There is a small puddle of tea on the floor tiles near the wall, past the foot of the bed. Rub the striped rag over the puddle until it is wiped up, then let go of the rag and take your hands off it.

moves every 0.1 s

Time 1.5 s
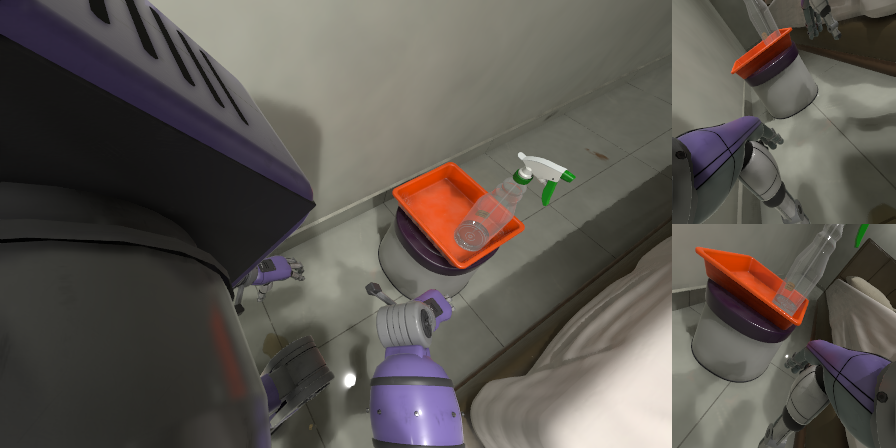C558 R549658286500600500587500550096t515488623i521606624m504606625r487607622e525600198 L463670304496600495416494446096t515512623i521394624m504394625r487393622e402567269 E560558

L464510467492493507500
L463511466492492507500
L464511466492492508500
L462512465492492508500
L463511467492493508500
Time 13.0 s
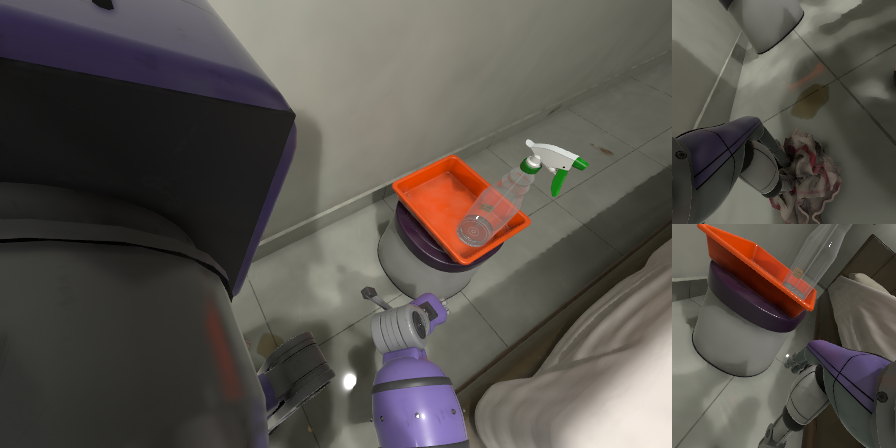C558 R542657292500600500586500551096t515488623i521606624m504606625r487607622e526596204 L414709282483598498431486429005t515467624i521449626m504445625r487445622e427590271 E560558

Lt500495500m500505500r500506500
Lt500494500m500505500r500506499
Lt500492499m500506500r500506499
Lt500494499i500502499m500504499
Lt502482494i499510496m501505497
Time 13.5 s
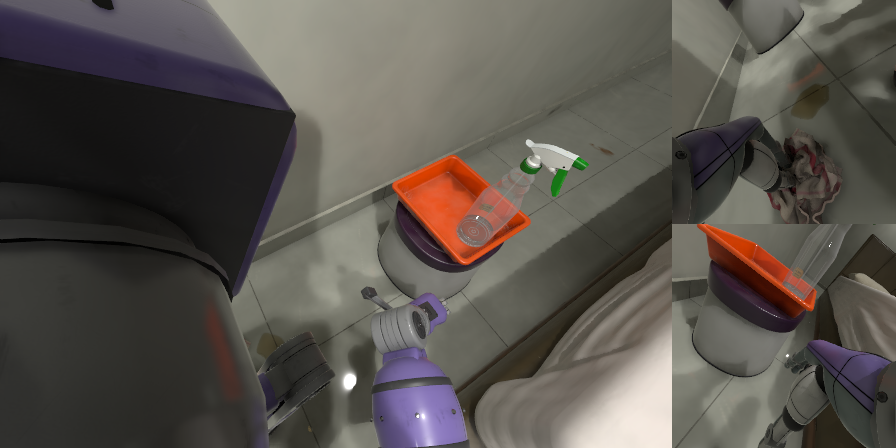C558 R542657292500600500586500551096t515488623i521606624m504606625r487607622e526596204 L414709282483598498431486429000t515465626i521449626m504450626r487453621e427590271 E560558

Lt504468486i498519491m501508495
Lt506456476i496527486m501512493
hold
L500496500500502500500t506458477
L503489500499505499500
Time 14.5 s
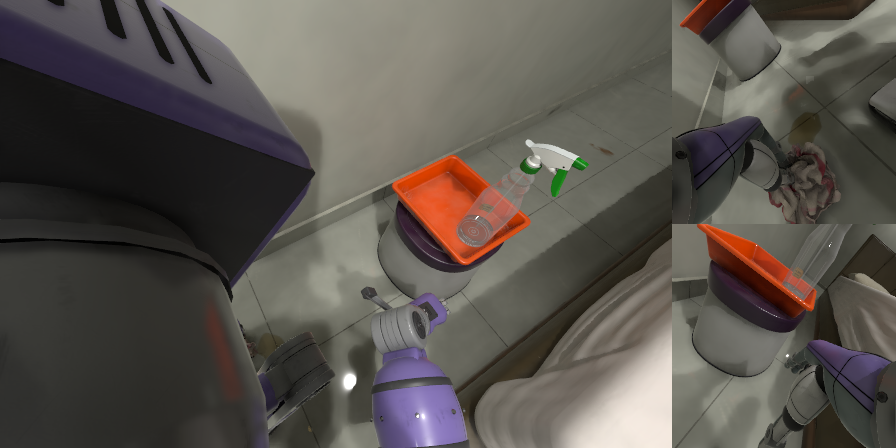C558 R542657292500600500586500551096t515488623i521606624m504606625r487607622e526596204 L427699283485599497414486451000t516463625i522450626m508451625r487453621e407575276 E560558

L544496503496518497500
L544500503497518497500
L543503503497518497500
L540505503496517497500
L528505503497511498500
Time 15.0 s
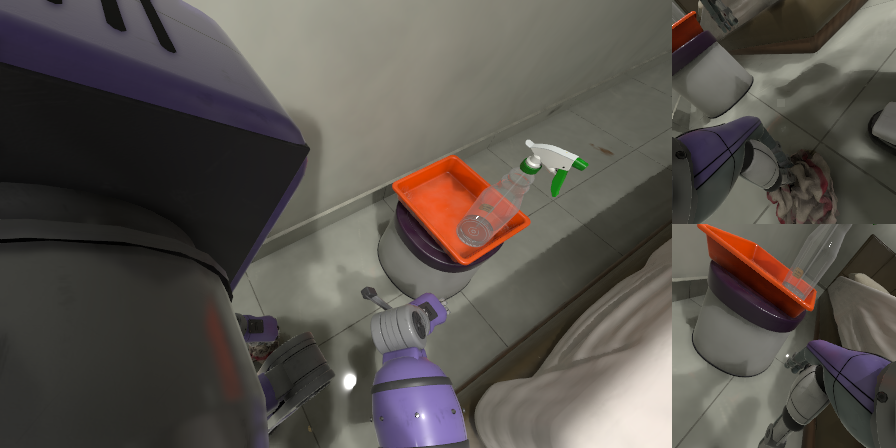C558 R542658292500600500586500551096t515488623i521606624m504606625r487607622e526596204 L449700284489599495402488482000t516463625i522450626m508451625r487453621e411578287 E560558

hold
L502500499499501500500
hold
hold
hold
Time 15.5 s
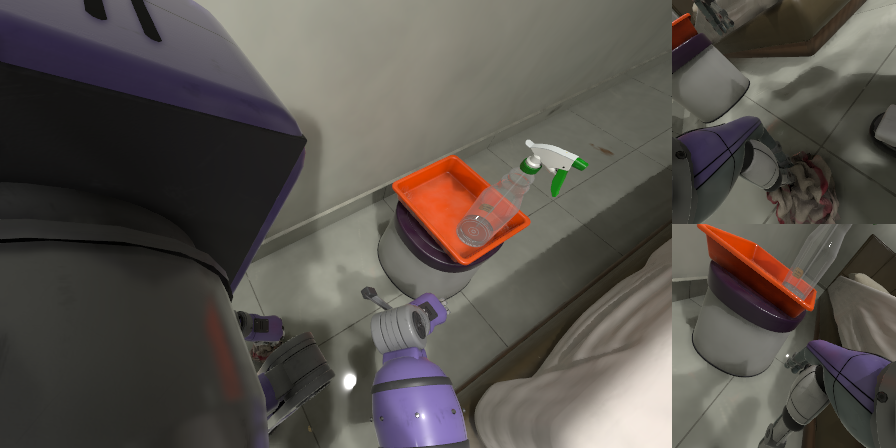C558 R542658292500600500586500551096t515488623i521606624m504606625r487607622e526596204 L451700284489599494402488484000t516463625i522450626m508451625r487453621e413578289 E560558

hold
hold
hold
hold
L513512499499504500500
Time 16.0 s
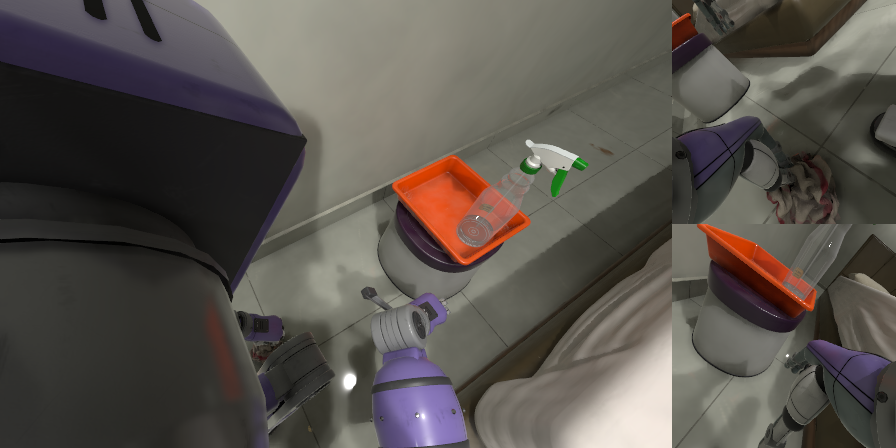C558 R542657292500600500586500550096t515488623i521606624m504606625r487607622e526596204 L451701284489599494402488484000t516463625i522450626m508451625r487454621e413578289 E560558

L525524498498508500500
L524524496498509500500
L511516494498507500500
L488508497499504500500
L468502500
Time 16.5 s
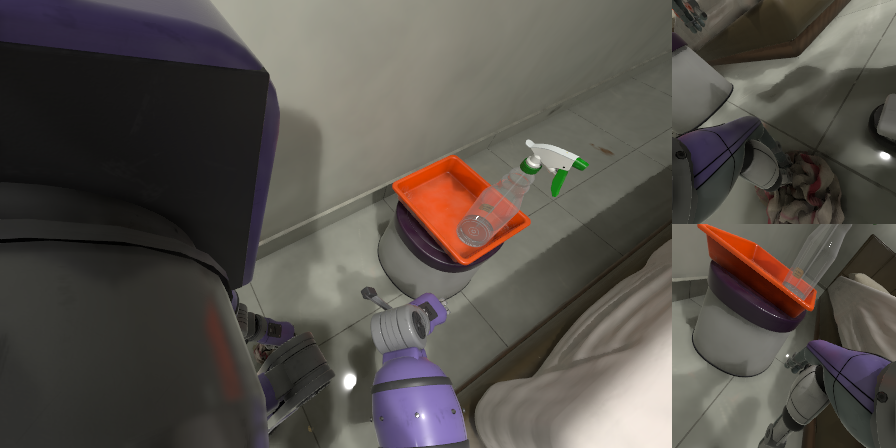C558 R542658292500600500586500551096t515488623i521606624m504606625r487607622e526596204 L455709282488599493401488496000t516463625i522450626m508451625r487454621e427587293 E560558

L457500501
L458500502
L465500507
L477500514
L502501519
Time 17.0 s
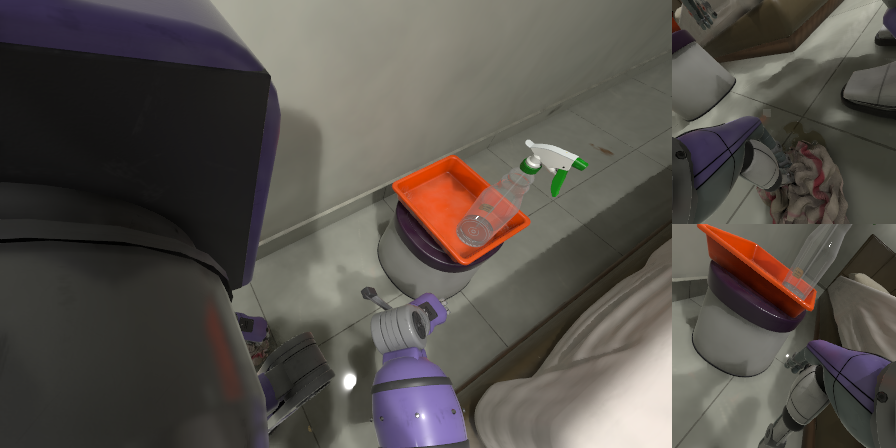C558 R542658292500600500586500551096t515488623i521606624m504606625r487607622e526596204 L438709286488599493401488496000t516463625i522450626m508451625r487454621e426586293 E560558

L526501519
L543500509
L550500499
L548500488
L539500482
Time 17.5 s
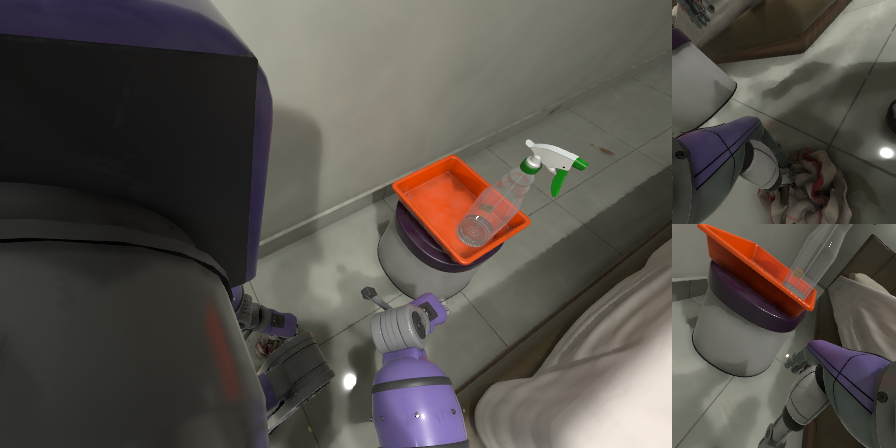C558 R542658292500600500586500551096t515488623i521606624m504606625r487607622e526596204 L460710287488599493401488496000t516463625i522450626m508451625r487454621e429587296 E560558

L514499482
L490499486
L471500492
L461501498
L456500501
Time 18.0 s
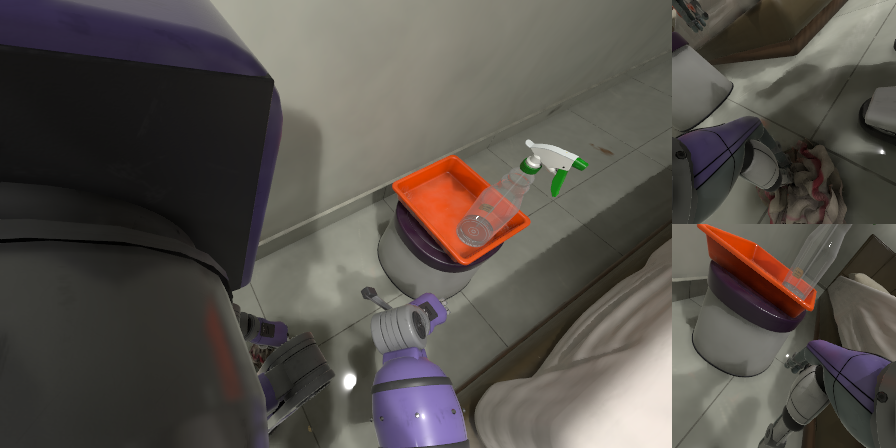C558 R542658292500600500586500551096t515488623i521606624m504606625r487607622e526596204 L450710282488599493401488496000t516463625i522450626m508451625r487454621e426586292 E560558

L458500502
L465500508
L479500514
L502500519
L526501519e508499518
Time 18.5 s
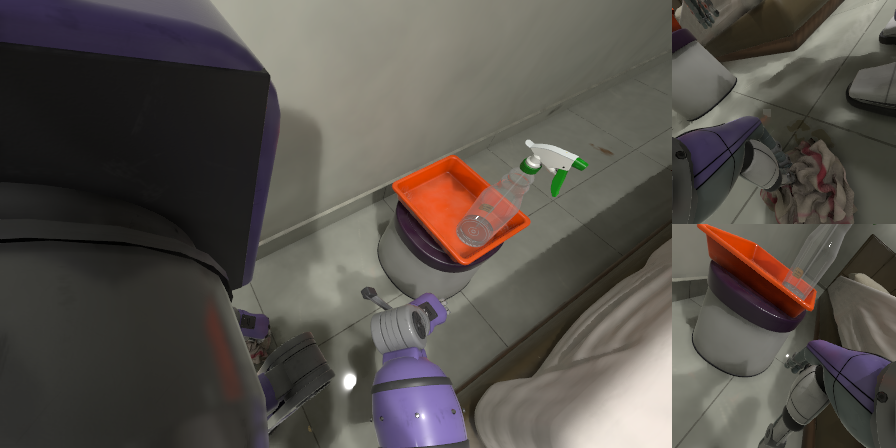C558 R542658292500600500586500551096t515488623i521606624m504606625r487607622e526596204 L441709288489599493401488496000t516463625i522450626m508451625r487454621e426586293 E560558

L543501511
L549500498
L547499488
L538500482
L515500482
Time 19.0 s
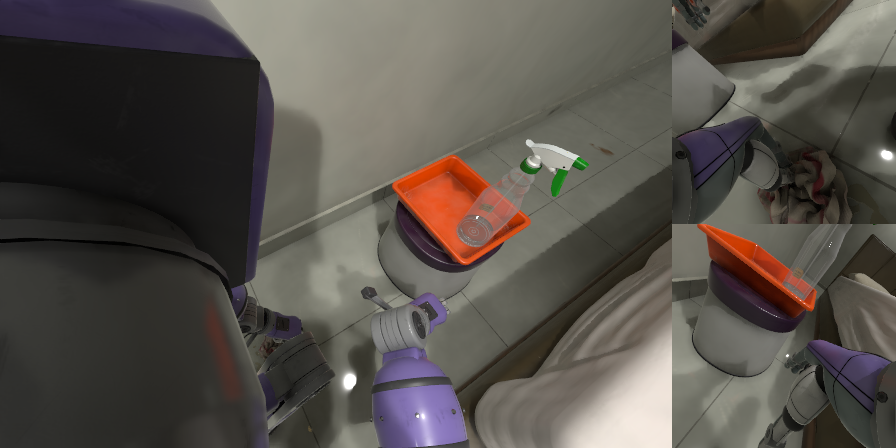C558 R542657292500600500586500551096t515488623i521606624m504606625r487607622e526596204 L463709285488599493401488496000t516463625i522450626m508451625r487454621e429587296 E560558

L491500485
L471500493
L460500498
L457500501
L457500501
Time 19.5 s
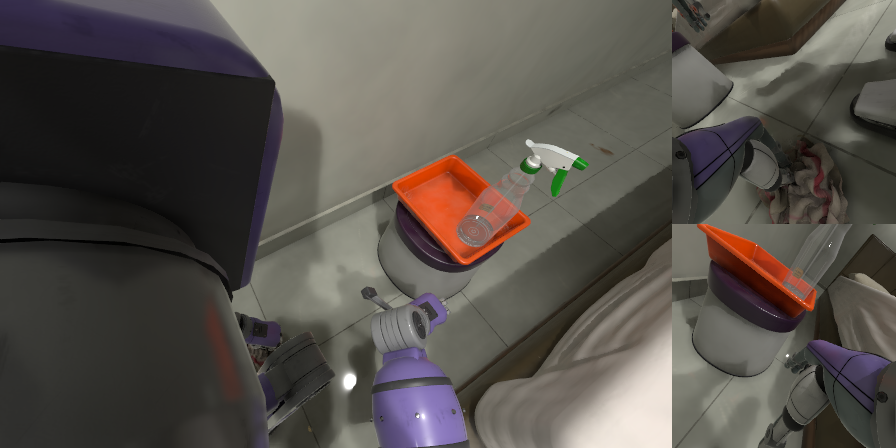C558 R542657292500600500586500551096t515488623i521606624m504606625r487607622e526596204 L445709282488599493401488496000t516463625i522450626m508451625r487454621e425586293 E560558

L465500508
L476500515
L502500519
L526501518
L543501511
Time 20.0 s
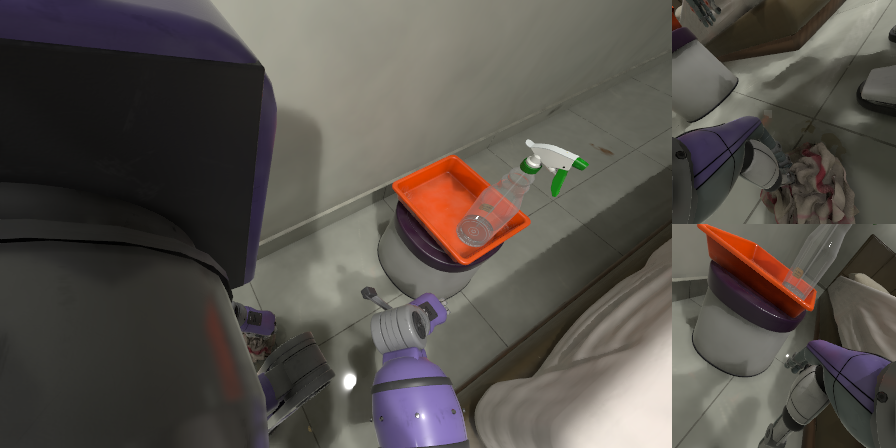C558 R542657292500600500586500551096t515488623i521606624m504606625r487607622e526596204 L445710290488599493401488496000t516463625i522450626m508451625r487454621e427586295 E560558

L549500498
L549499489
L538500482
L515500481
L491500485
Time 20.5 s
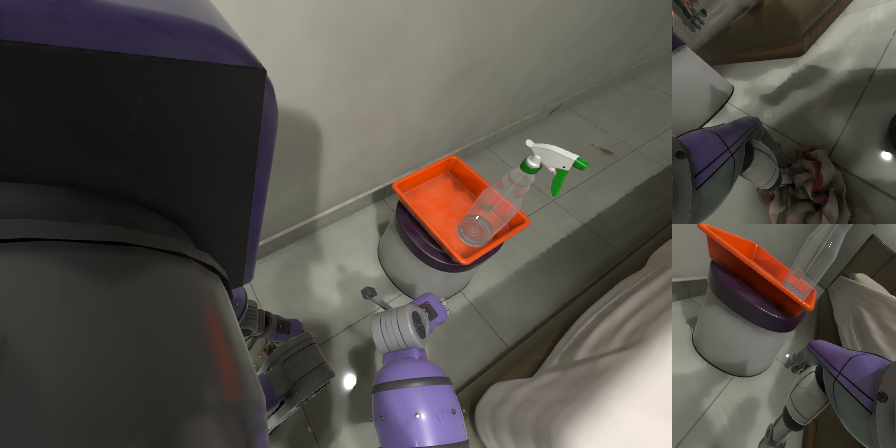C558 R542657292500600500586500551096t515488623i521606624m504606625r487607622e526596204 L461709283488599493401488496000t516462625i522450626m508451625r487454621e428587293 E560558

L471500493
L461500499
L456500501
L457499501
L464492506501496502500e487491504
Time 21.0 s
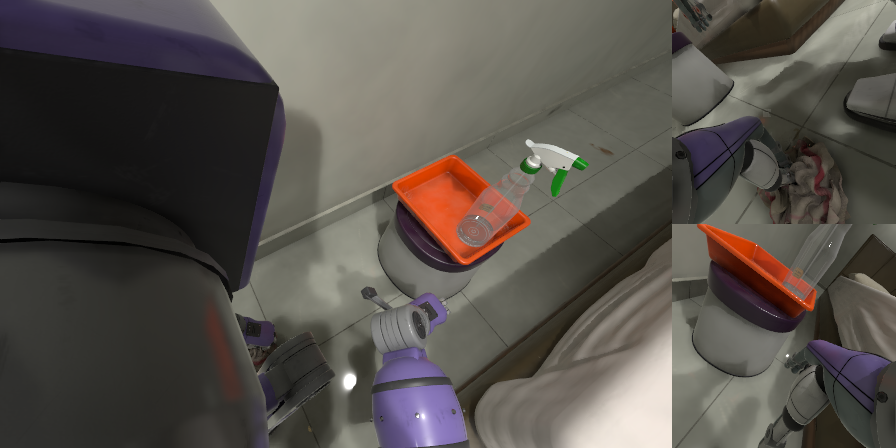C558 R542657292500600500586500551096t515488623i521606624m504606625r487607622e526596204 L441709283488599493401488495000t516462625i522450626m508451625r487454621e425586292 E560558

L467485511502492505500e476482508
L468485516502490506500e475481506
L466489519502490506500
L464495520503489506500
L464501519503489506500
